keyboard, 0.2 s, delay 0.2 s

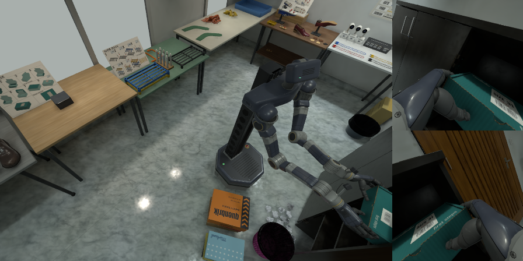R 879 925 160, 92 30 -24, -17 -25 -95, 95, tips 14 1 126, 18 113 121, 3 108 125, -13 101 121, -28 99 105. L 1002 929 296, 39 31 -87, -91 25 -32, 96, tips 14 2 125, 17 -113 121, 3 -109 125, -13 -103 122, -28 -98 106. Base. Camera 1976, 4 80 59, 100 -5 0

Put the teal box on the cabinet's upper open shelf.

R> a2 f1 s3 x14 index -1 3 -1 L> d3 w3 x14
